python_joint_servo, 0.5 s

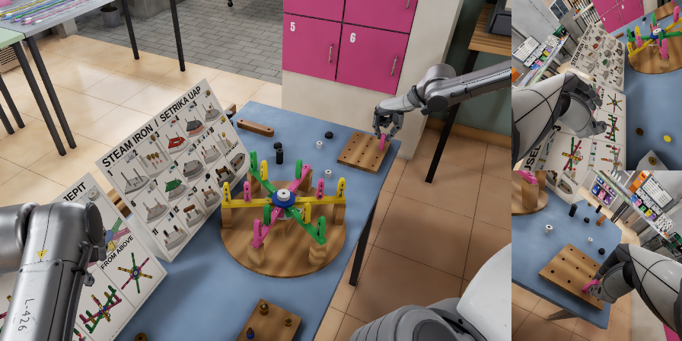R joints 98 71 -118 100 98 -20 10, 706 -336 68, 0 0 -100, 83 55 0, 0, tips 17 39 134, 17 61 135, 7 48 76, -11 44 68. L joints 110 120 -103 119 110 -56 -7, 484 532 244, 0 0 -100, -92 40 0, 32, tips 15 -27 134, 25 -75 135, 7 -75 135, -11 -44 71. Torso joints 625. Base. Camera -8 464 804, 68 -34 -66, -46 -89 -2
right.servo_j([1.706, 1.247, -2.058, 1.746, 1.712, -0.346, 0.175])
right.gripper.move(0.000)
right.move_thumb(0.017, 0.039, 0.134)
right.move_index(0.017, 0.061, 0.135)
right.move_middle(0.007, 0.048, 0.076)
right.move_ring(-0.011, 0.044, 0.068)
left.servo_j([1.926, 2.088, -1.803, 2.070, 1.914, -0.970, -0.115])
left.gripper.move(0.032)
left.move_thumb(0.015, -0.027, 0.134)
left.move_index(0.025, -0.075, 0.135)
left.move_middle(0.007, -0.075, 0.135)
left.move_ring(-0.011, -0.044, 0.071)
torso.move(0.625)
base.move(0.000, 0.000, 0.000)

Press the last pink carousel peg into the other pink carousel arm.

right.servo_j([1.718, 1.261, -2.041, 1.751, 1.731, -0.373, 0.159])
right.move_thumb(0.020, 0.066, 0.122)
right.move_index(0.022, 0.037, 0.123)
right.move_middle(0.007, 0.048, 0.071)
right.move_ring(-0.011, 0.045, 0.063)
left.move_thumb(0.014, -0.026, 0.134)
left.move_index(0.025, -0.074, 0.135)
left.move_middle(0.007, -0.076, 0.135)
